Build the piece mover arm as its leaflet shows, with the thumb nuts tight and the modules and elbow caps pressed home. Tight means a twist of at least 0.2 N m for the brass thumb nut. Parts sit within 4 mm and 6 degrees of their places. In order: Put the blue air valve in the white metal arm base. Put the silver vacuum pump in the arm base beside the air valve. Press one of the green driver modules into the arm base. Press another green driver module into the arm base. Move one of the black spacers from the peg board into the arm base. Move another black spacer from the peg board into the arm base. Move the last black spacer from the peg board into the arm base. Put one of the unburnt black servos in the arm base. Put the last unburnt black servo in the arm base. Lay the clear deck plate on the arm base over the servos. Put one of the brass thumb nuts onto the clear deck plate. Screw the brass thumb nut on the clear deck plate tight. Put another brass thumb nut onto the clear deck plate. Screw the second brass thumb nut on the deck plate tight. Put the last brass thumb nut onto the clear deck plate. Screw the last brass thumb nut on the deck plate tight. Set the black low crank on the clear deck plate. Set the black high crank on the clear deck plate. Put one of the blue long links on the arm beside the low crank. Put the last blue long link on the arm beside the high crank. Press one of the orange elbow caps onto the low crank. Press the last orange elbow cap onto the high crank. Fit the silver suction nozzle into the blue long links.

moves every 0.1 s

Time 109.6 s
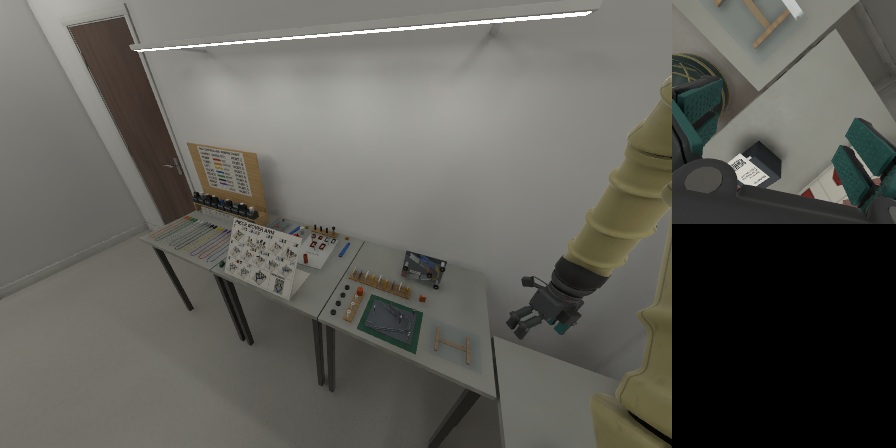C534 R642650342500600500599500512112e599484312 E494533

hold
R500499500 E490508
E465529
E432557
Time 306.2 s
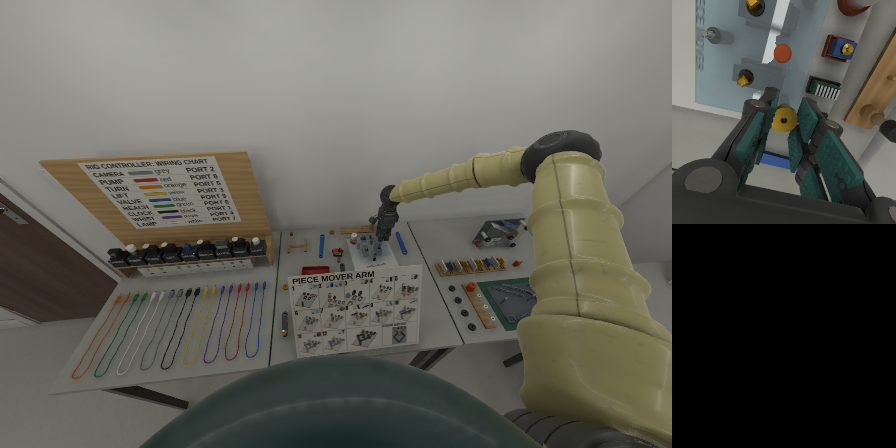C546 R553692421500600500486500599021e614557352 E495545

hold
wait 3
R500500500
R500501499
R500502500
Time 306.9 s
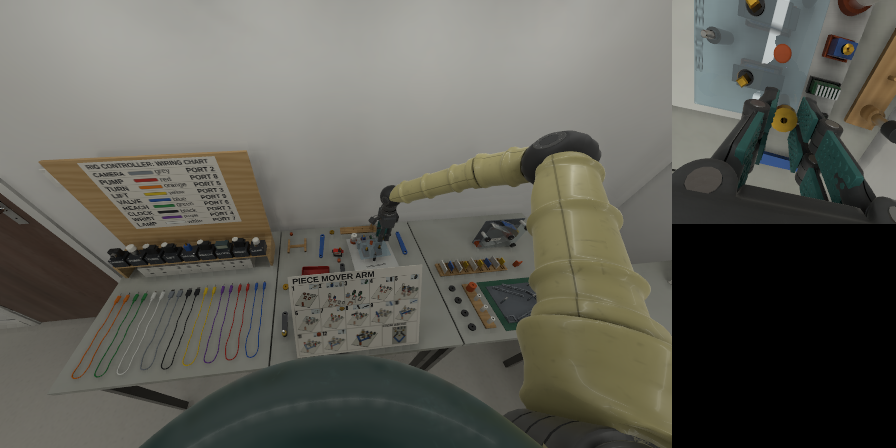C546 R553692421500600500486500599021e614557352 E495545

R500502500
R500501500
R500502500
hold
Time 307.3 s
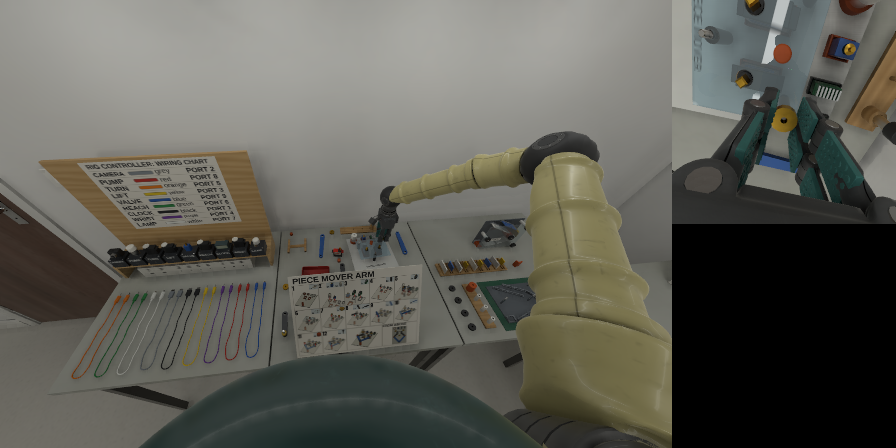C546 R553693421500600500486500599021e613558352 E495545

R501502500
R500500500
hold
hold
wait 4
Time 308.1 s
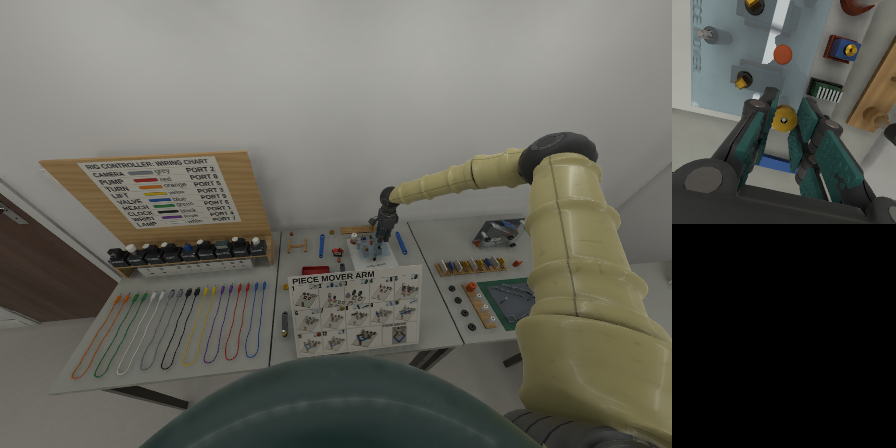C546 R553694421500600500486500599021e613558352 E495545

R501500500500506499500
R501500500500513499500
R501500500500517500500
R501500500500519500500
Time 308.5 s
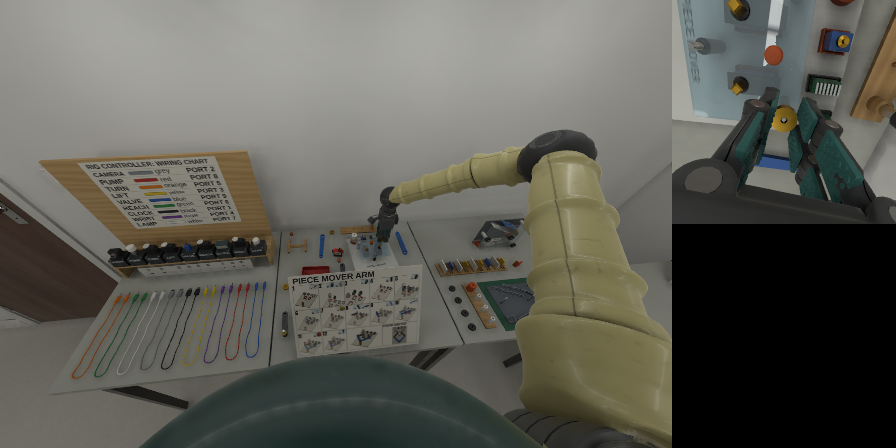C546 R553694421500600500498500600021e612557352 E495545

R501501500500519499500
R501501500500518499500
R501501500500518500500
R501501500500519500500
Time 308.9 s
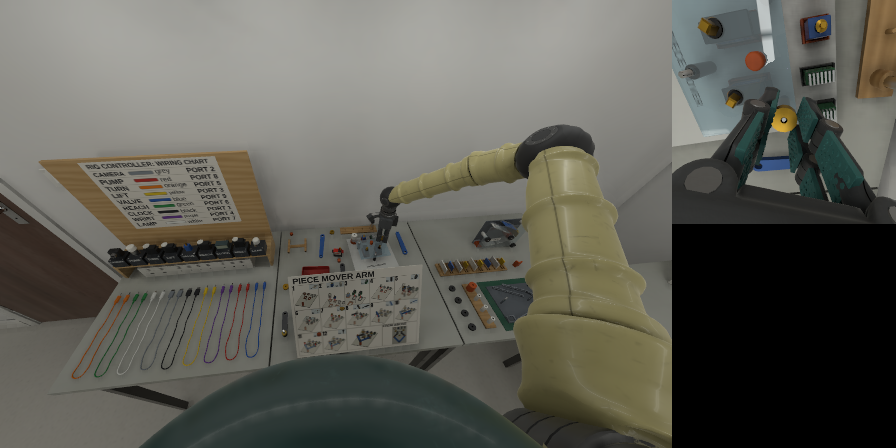C546 R553694421500600500529500596021e610555353 E495545

R501501500500519499500
R501501500500519499500
R501501500500518500500
R501501500500518500500
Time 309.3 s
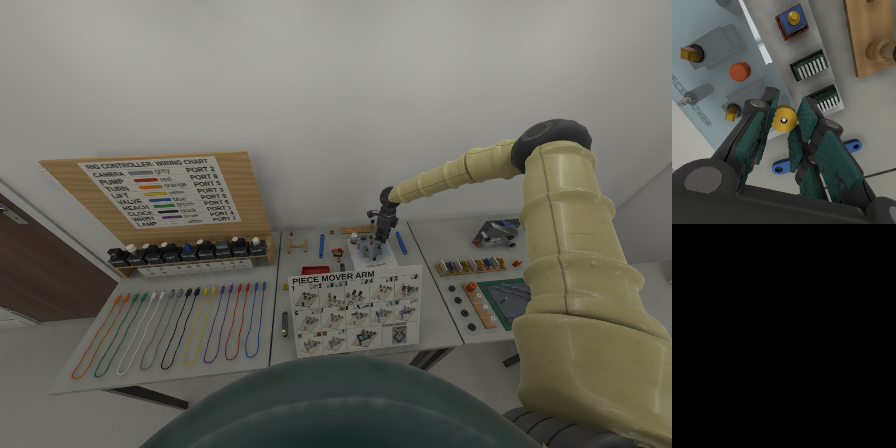C546 R553694421500600500555500584021e607552354 E495545

R501501500500519500500
R501501500500519500500
R500501499499518500500
R500501499499518500500
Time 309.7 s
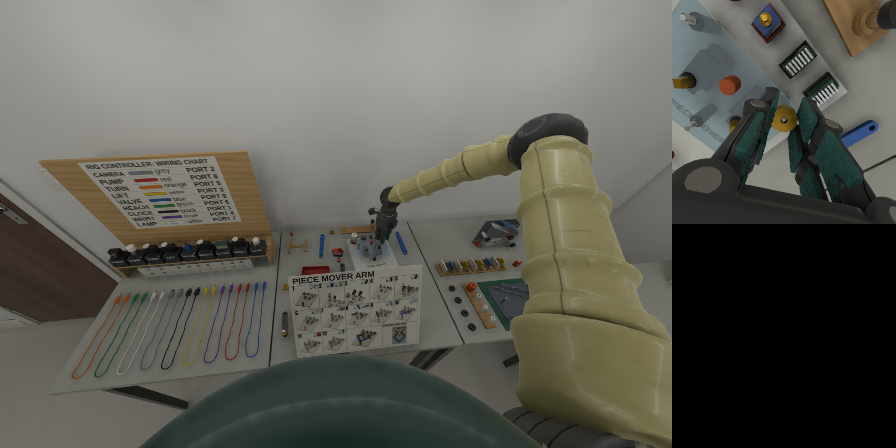C546 R553694421500600500576500566021e604550355 E495545

R500500499500519500500
R500501499500519500500
R500501499500518500500
R500501499500518500500
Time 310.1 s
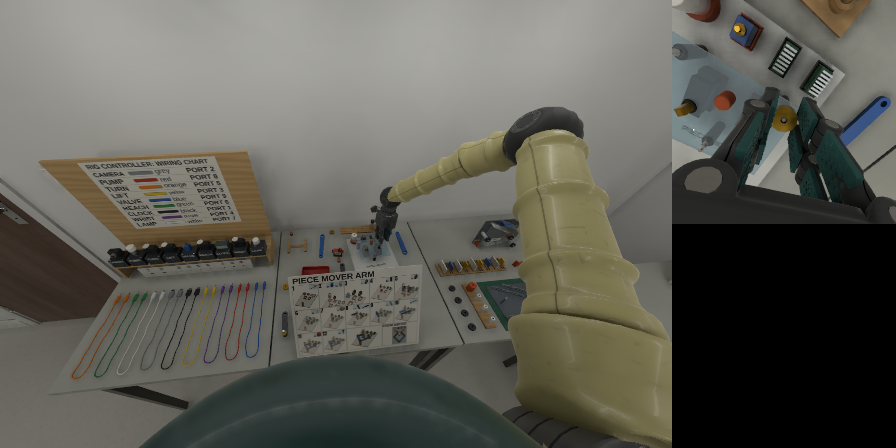C546 R553694421500600500591500542021e601547356 E495545

R500501499499519500500
R500500499499519500500
R500501499500518500500
R500501499500518500500
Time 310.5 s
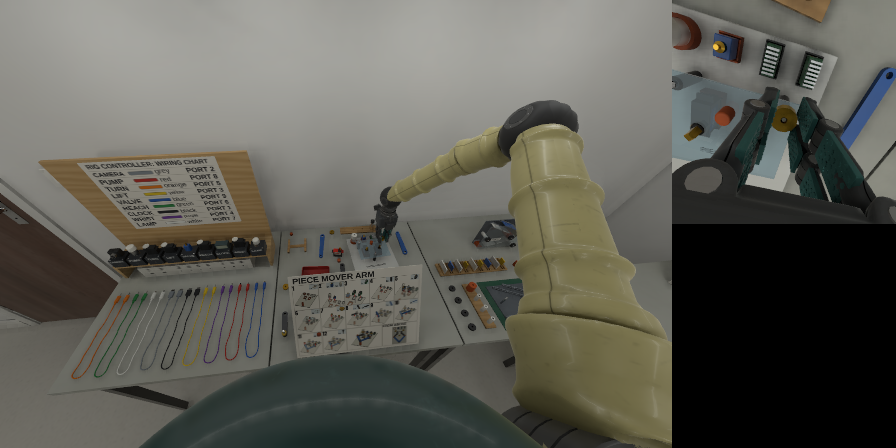C546 R553694421500600500599500515021e597545356 E495545

R500501499500518500500
R500501499500518500500
R500500499500518500500
R500500499500519500500
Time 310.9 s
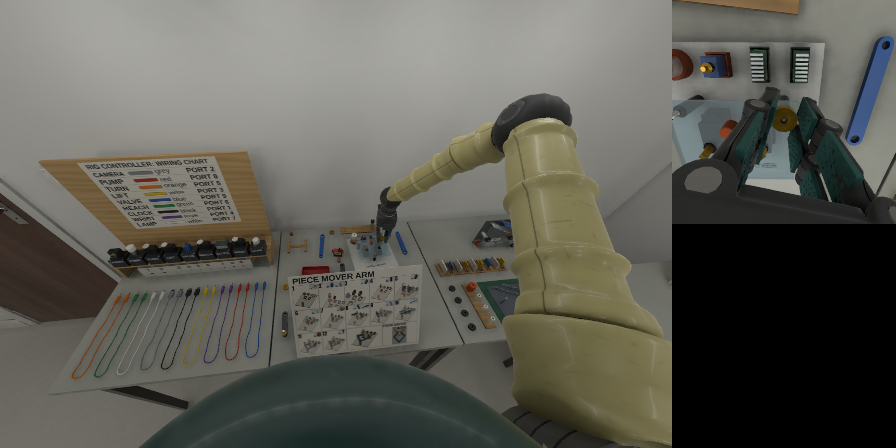C546 R553694421500600500599500488021e593542357 E495545

R500501499500519500500
R499501499500518500500
R499501499500518500500
R499500499499518500500
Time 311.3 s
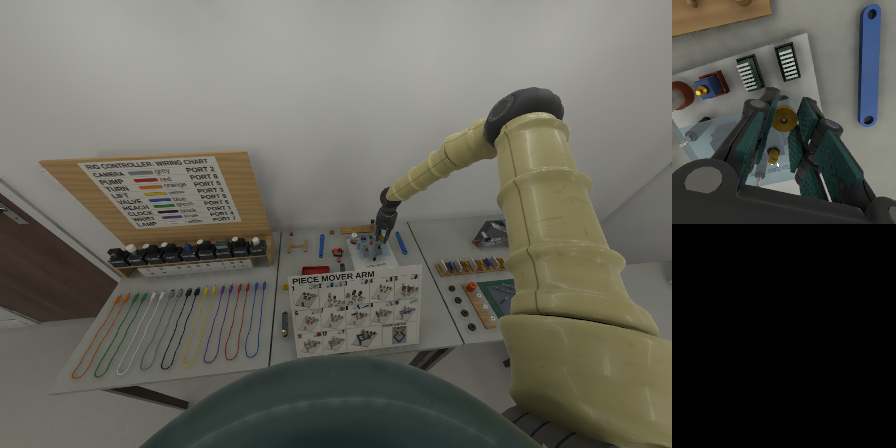C546 R553694421500600500592500460021e588540358 E495545

R499501499499518500500
R499501499500518500500
R499500499500518500500
R499500499500518500500
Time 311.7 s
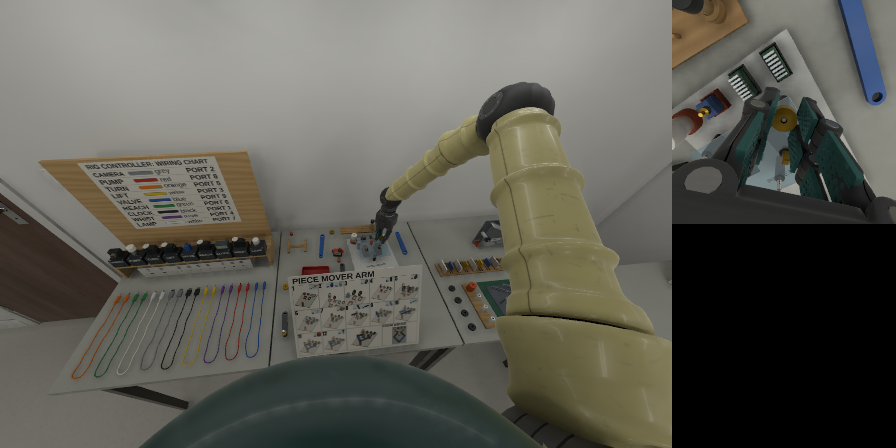C546 R553694421499600500577500437021e583538358 E495545

R499500499500518500500
R499501499500518500500
R499501499500518500500
R499500499500518500500
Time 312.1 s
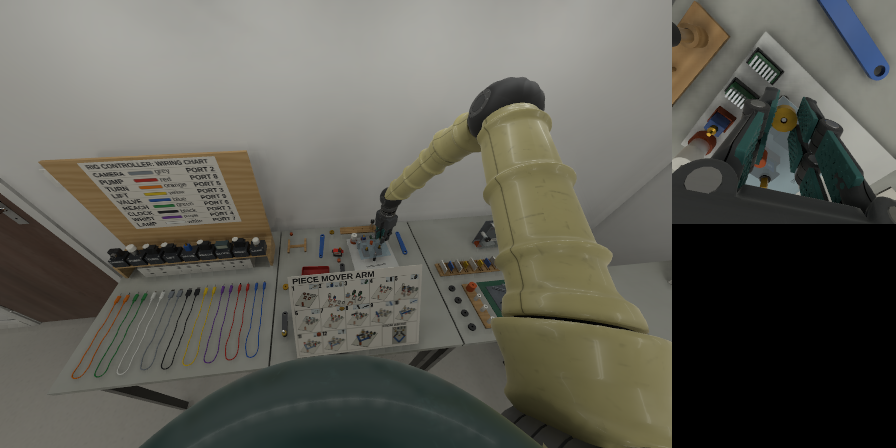C546 R553694421500600500560500420021e578536359 E495545

R499500499500518500500
R499501499500518500500
R499501500500518500500
R499500500500518500500
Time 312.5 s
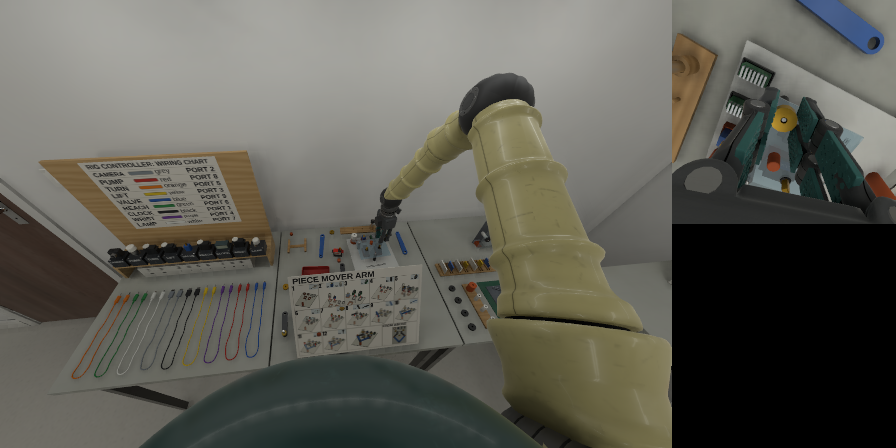C546 R553694421500600500532500405021e573535359 E495545

R499500500500513500500
hold
hold
R499500500500500500515
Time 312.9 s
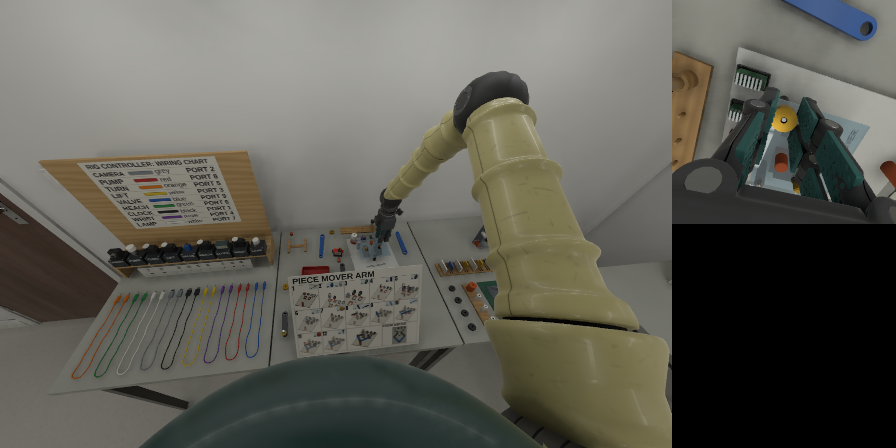C546 R553694421500600500521500402021e571535359 E495545

R499500500499500500508
hold
R500500500
hold
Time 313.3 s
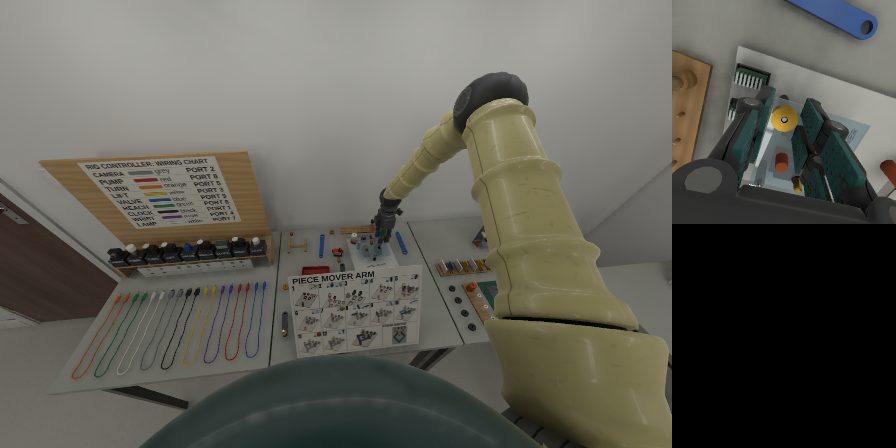C546 R553694421500600499521499402030e571535359 E495545

hold
hold
R500500500500500500470
hold
hold
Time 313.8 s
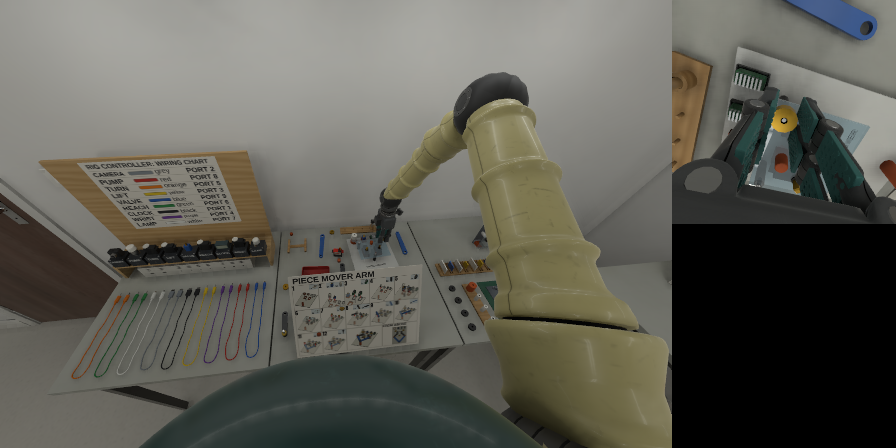C546 R553694421500600499521499402022e571535359 E495545

hold
hold
hold
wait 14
R500499500500504500500
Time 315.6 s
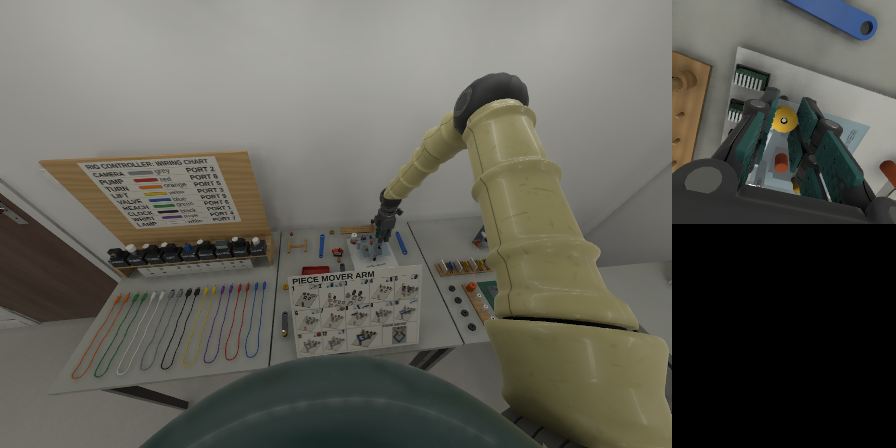C546 R553694421500600499520499402021e571535359 E495545

R500499500500510500500
R500499500501513499500
R500499500500515499500
R500499500500515500500
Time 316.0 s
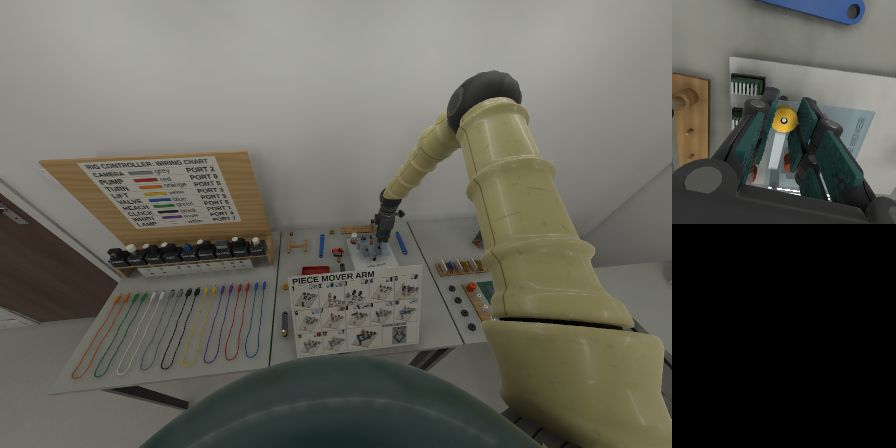C546 R553694421500600499503499400021e568534359 E495545

R500499500500515500500
R500499500500515499500
R499499500500515499500
R499499500500515500500
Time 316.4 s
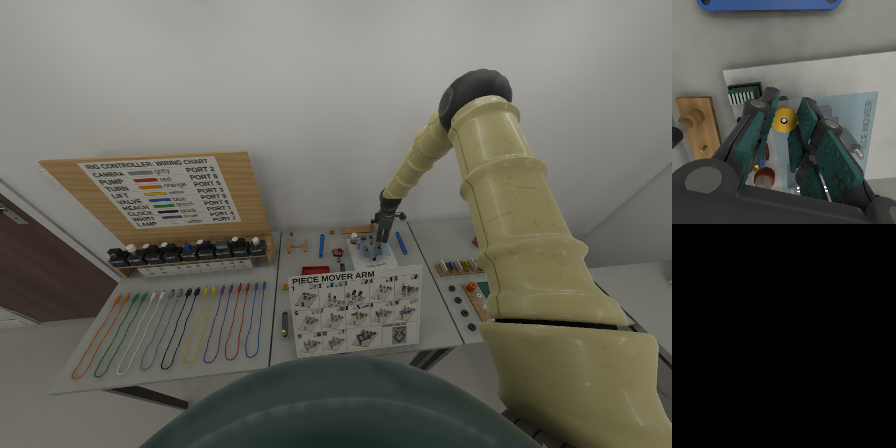C546 R553694421500600499477499403021e564534360 E495545

R499499500500515500500
R500499500500515500500
R500499500500515500500
R500499500500515499500
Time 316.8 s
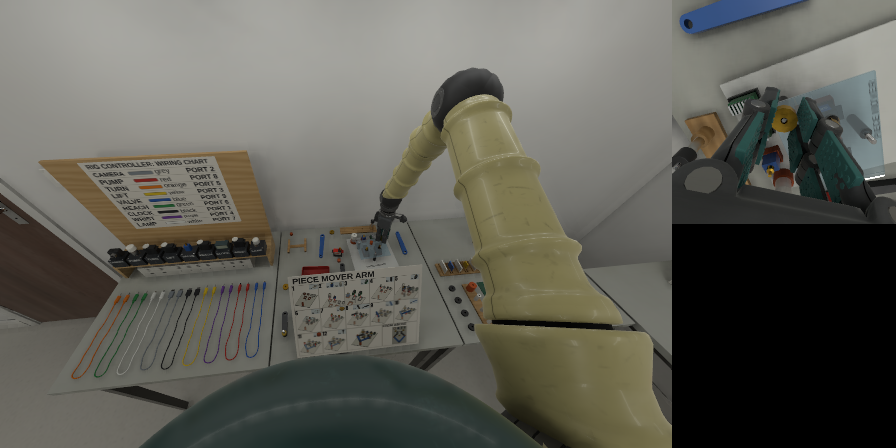C546 R553694421500600499455499411021e560533360 E495545

R499499500500515500500
R499499500500515500500
R500499500500515499500
R500499500500515500500
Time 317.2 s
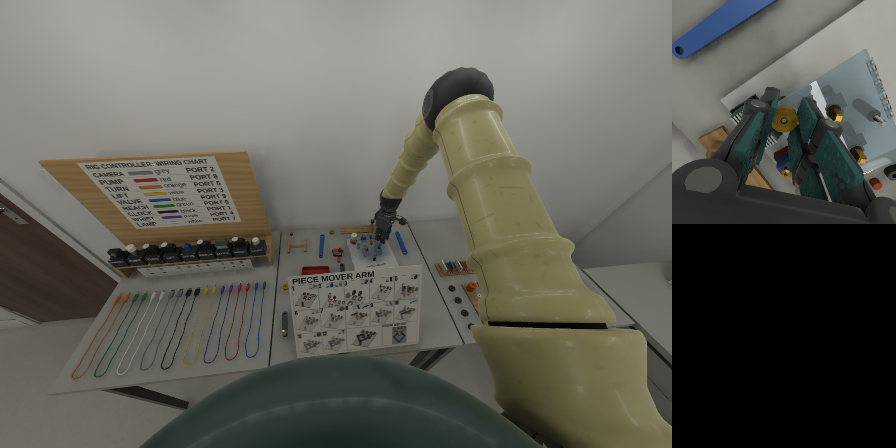C546 R553694421500600499436499424021e556533360 E495545

R499499500500515500500
R499499500500511499500
R499499500500505500500
hold
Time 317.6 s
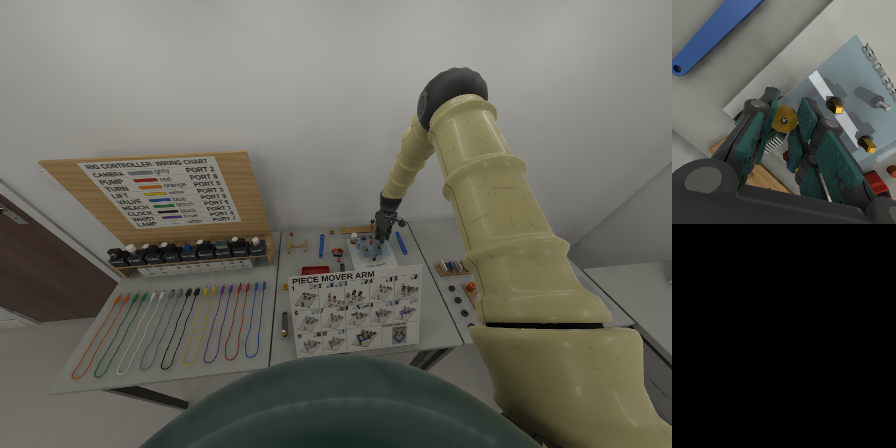C546 R553694421500600499426499433021e553533360 E495545

hold
R500499500500509500500
R500499499500524500500
R499499499500534499500
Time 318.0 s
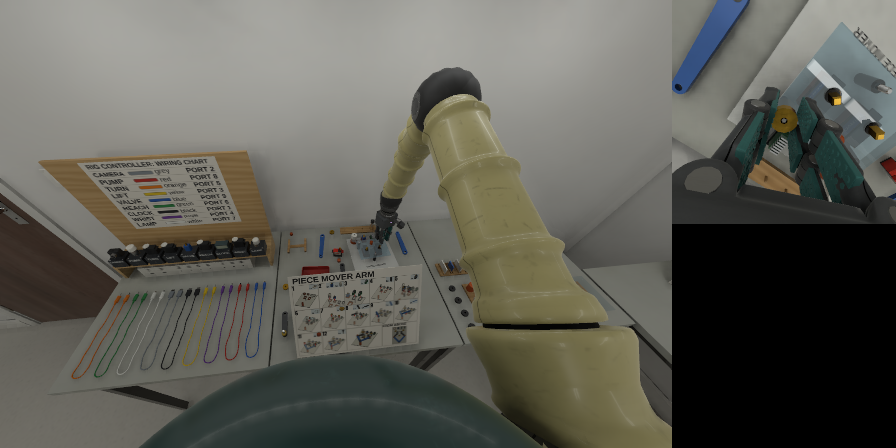C546 R553694421500600500412499453021e550533359 E495545

R499499500500538499500
R499499500500538500500
R500499499500537499500
R500499499500528499500
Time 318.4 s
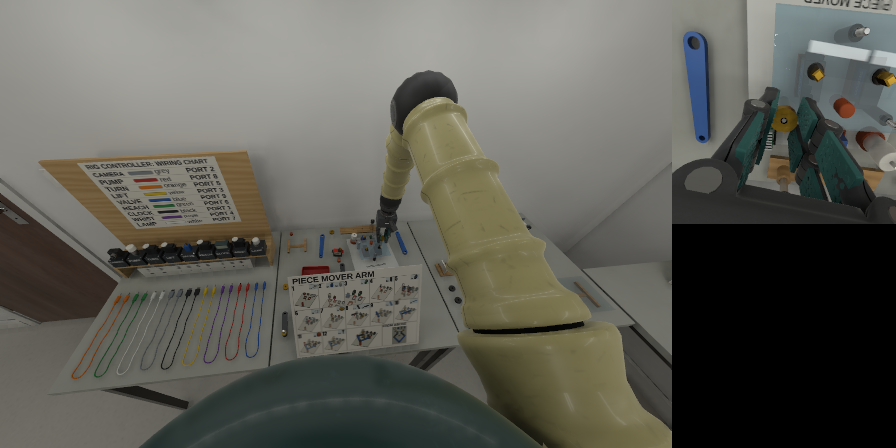C546 R553694421500600500400500502021e540534359 E495545

R500499500500513500500
hold
hold
R500500500500500500515
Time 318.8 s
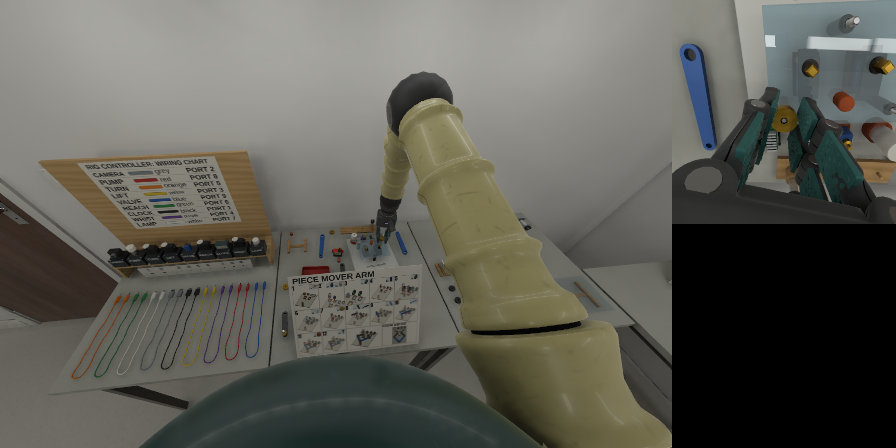C546 R553694421499600500401500514021e538535359 E495545

R500500500500500500513
hold
R500499499
hold
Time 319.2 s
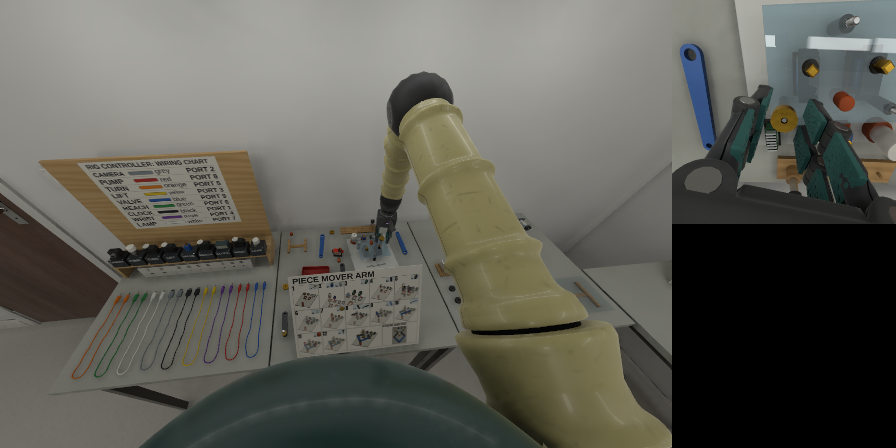C546 R553694421499600500401499514034e538535359 E495545

hold
hold
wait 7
R500500500500493500500
R500500500500481500500
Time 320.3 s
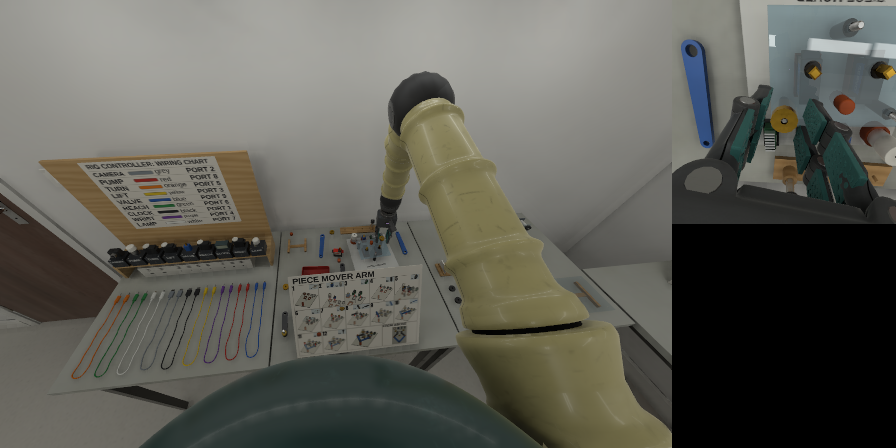C546 R553694421500600500400500505034e539535359 E495545

R500499500500473500500
R499499500500470500500
R499500500500469500500
R499500500500469500500
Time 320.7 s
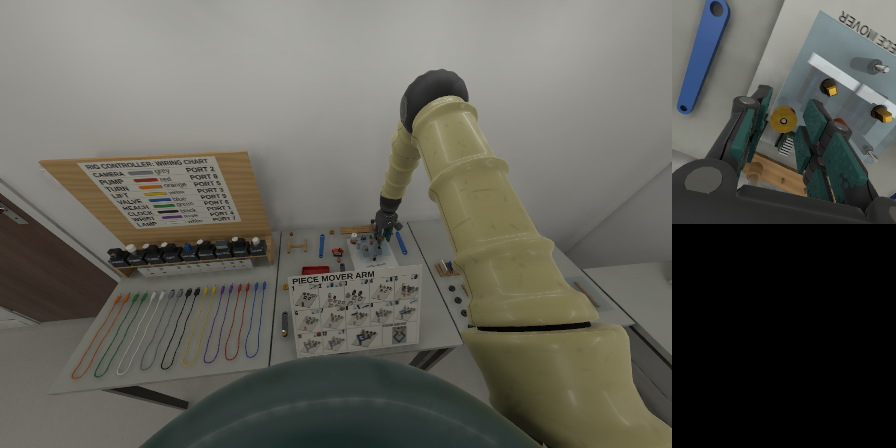C546 R553694421500600499408500460034e545534359 E495545

R500499500500470500500
R500499500500471501500
R500499500500471501500
R500500500500470500500
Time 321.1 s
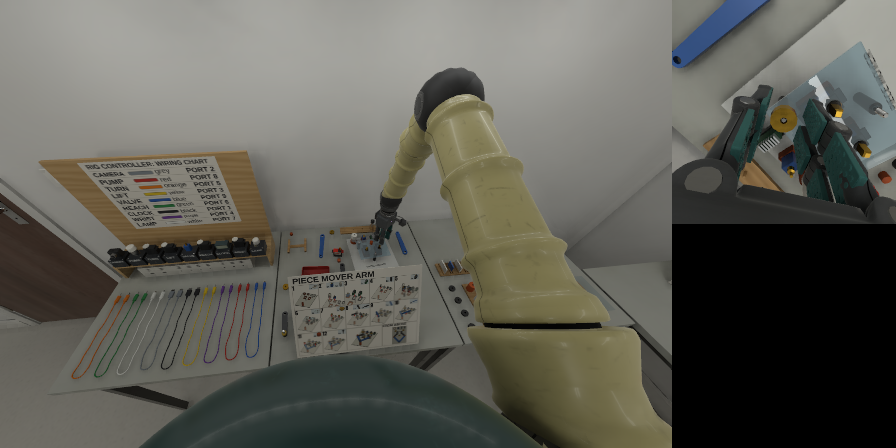C546 R553694421500600499436499423034e552533360 E495545

R500500500500470500500
R499499500500470500500
R500499500500470500500
R500500499500470500500
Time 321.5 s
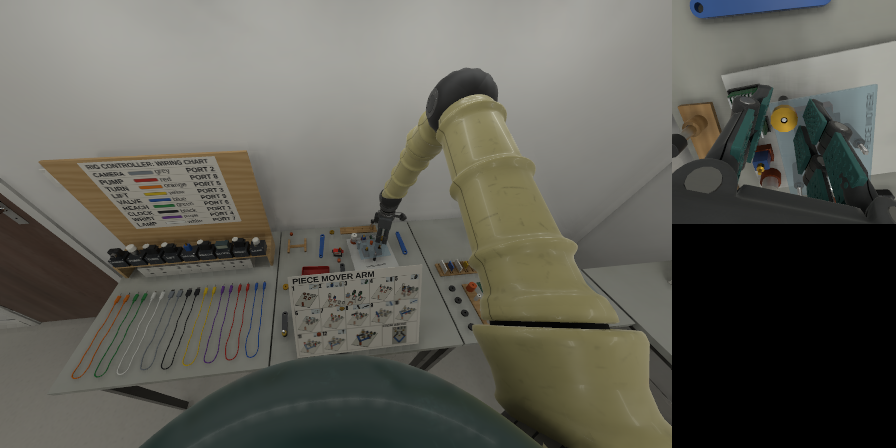C546 R553694421500600499472499404034e557533360 E495545

R500500500500471500500
R499500500500470500500
R500499500500470500500
R500499499500471501500
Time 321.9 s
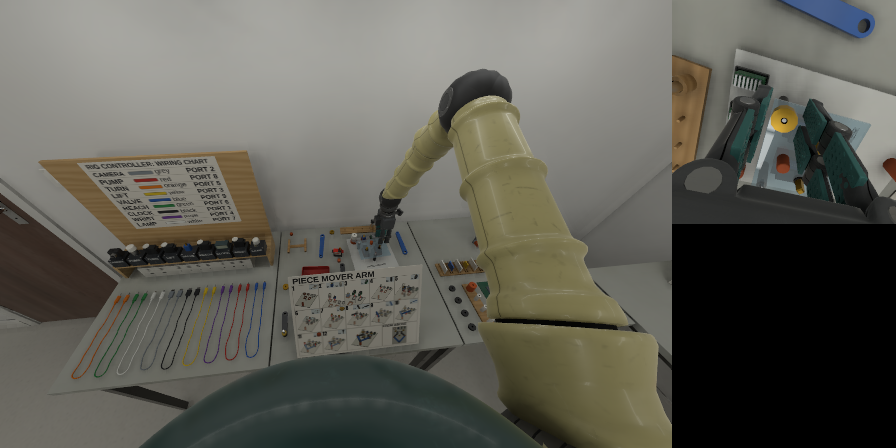C546 R553694421501600499518499402034e564534360 E495545

R500500499500470501500
R500500500500470500500
R500500500500470500500
R500500500500471500500
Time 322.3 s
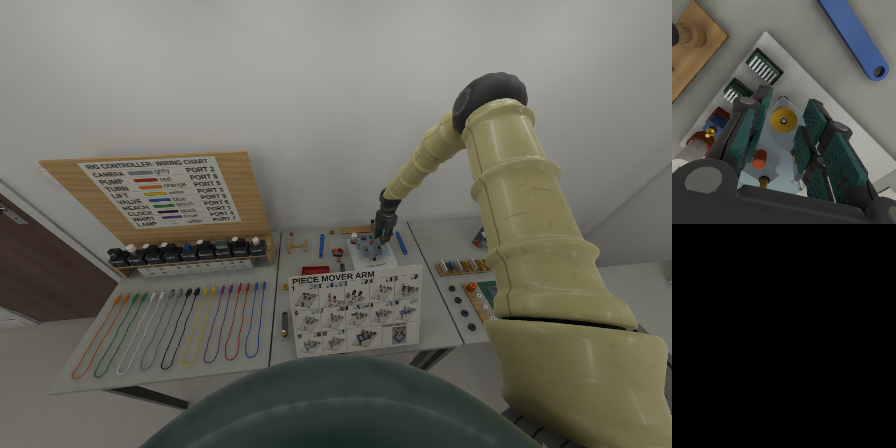C546 R553694421500600499565499424034e571535359 E495545

R500500499500470500500
R499499500500470500500
R499500500500470500500
R500500500500471500500
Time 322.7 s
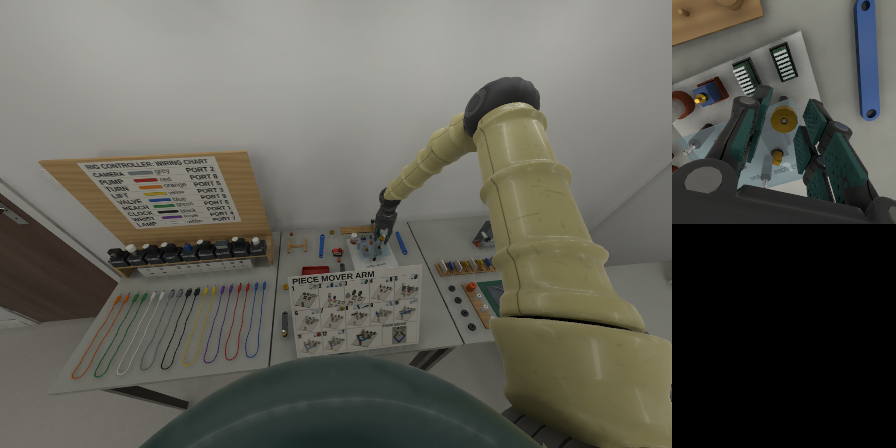C546 R553694421501600500592499461034e577537359 E495545

R500500499500471500500
R500500499500477500500
R500500500500489500500
R499499500
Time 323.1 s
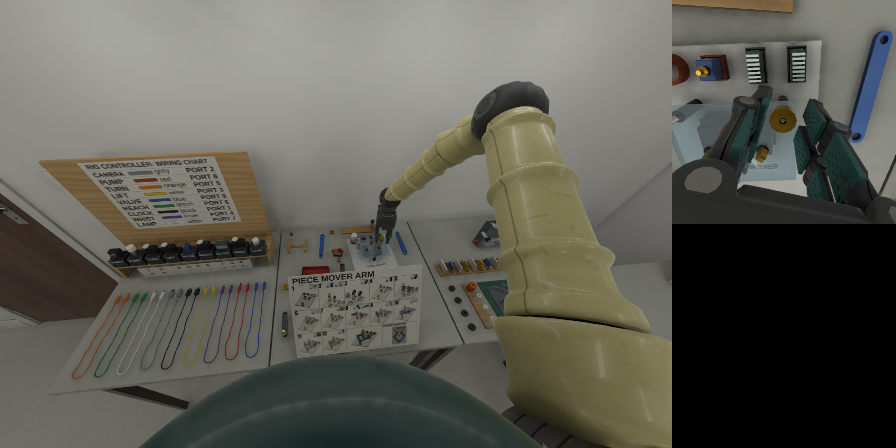C546 R553695421501600500599499487034e581538359 E495545

hold
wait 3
R500500500
hold
hold
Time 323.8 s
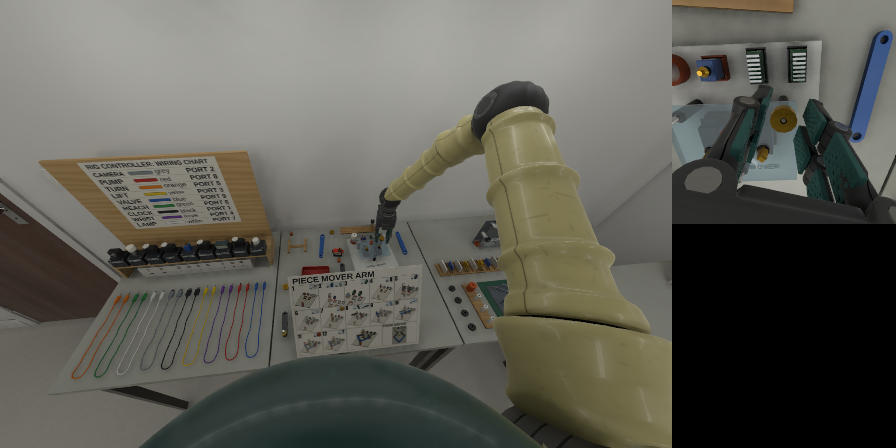C546 R553694421501600500599499486034e581538359 E495545

R500500500500500500466
hold
hold
hold
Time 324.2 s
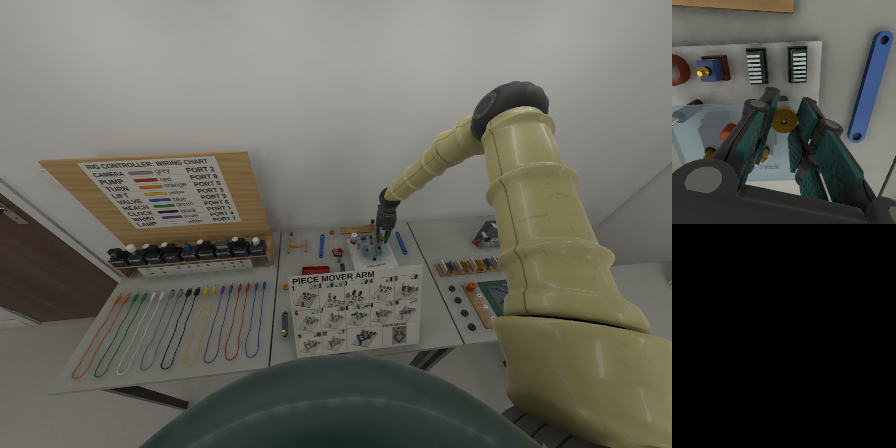C546 R553694421501600500599499486021e581538359 E495545

hold
hold
hold
hold
hold
hold
R500499500
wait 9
R500499499500509500500
R500499499500525500500
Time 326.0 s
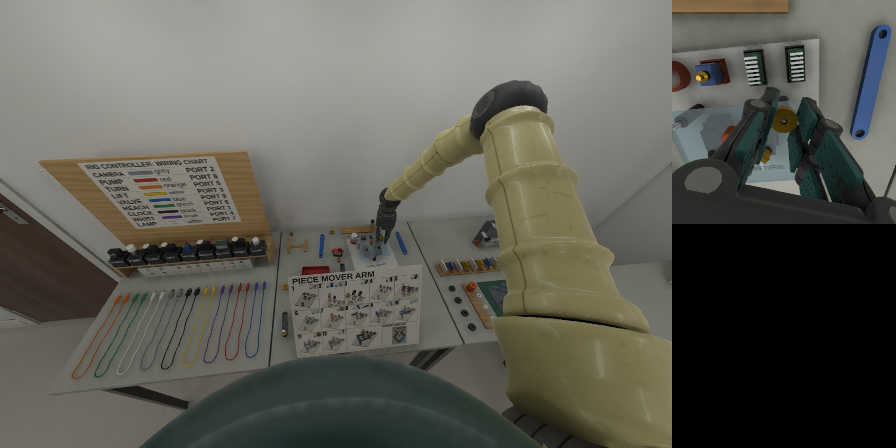C546 R553694421500600500597500476021e581538359 E495545

R499499499500536500500
R499499499500539500500
R499499499500539500500
R499499499500539500500
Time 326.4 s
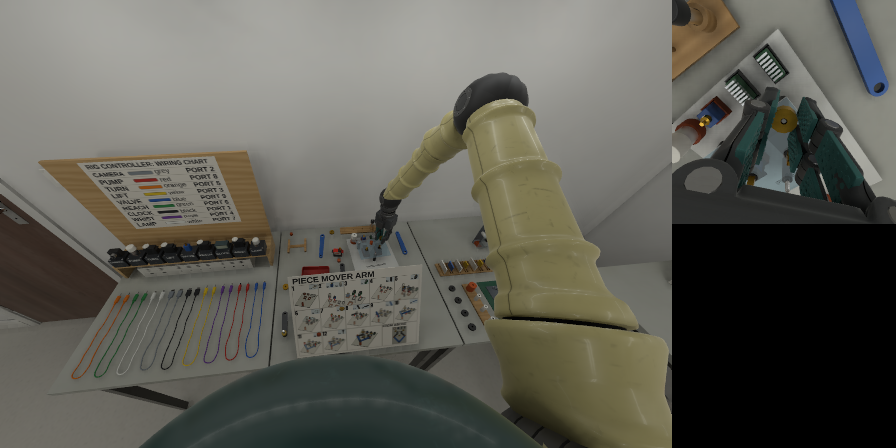C546 R553695421500600500567500426021e571535359 E495545

R499499499500539500500
R499499499500538500500
R499499500499539499500
R499499500499539499500
